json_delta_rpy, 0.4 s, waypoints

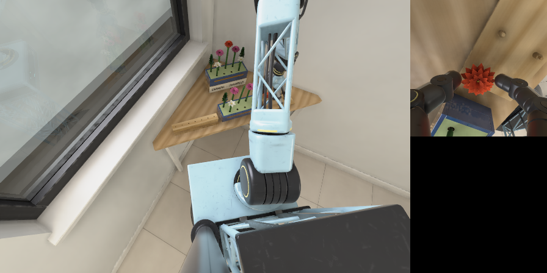R 621 -314 835, -2 -1 -100, -82 -58 2, 47, tips 0 -37 176, 30 120 161, 0 34 178, -30 119 161. Camera 1 193 1667, 42 -7 -90, -16 -99 0

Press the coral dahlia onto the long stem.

{"arm": {"position": {"x": 0.1, "y": -0.1, "z": 13.7}, "grip": 0.21, "thumb": {"thumb_x": 0.0, "thumb_y": 11.3, "thumb_z": -2.9}, "index": {"index_x": 0.0, "index_y": -12.3, "index_z": 8.8}, "middle": {"middle_x": 0.0, "middle_y": -16.2, "middle_z": -4.2}, "ring": {"ring_x": 0.0, "ring_y": -13.0, "ring_z": 9.5}}}
